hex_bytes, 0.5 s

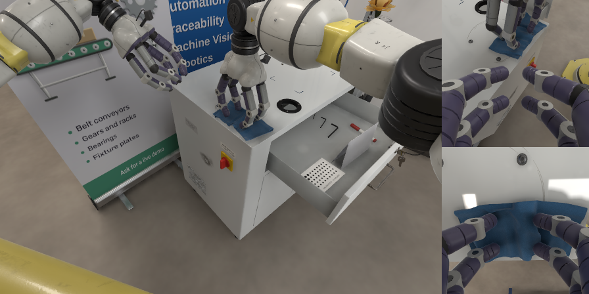R 71 522 686, 0 100 0, 63 0 -78, 61, tips 30 -43 234, 29 43 234, -29 45 234, -29 -42 234. L -167 417 758, 68 71 -19, -28 0 -96, 22, tips 30 24 234, 29 -24 235, -29 -24 235, -29 24 235. Camera 1398, 0 71 70, 100 0 0

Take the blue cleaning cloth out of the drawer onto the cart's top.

7FE7FD7A38008008006F48006AB80A80096680480095980C800699803800800800800800800E3D800800800800800800800800800800800800
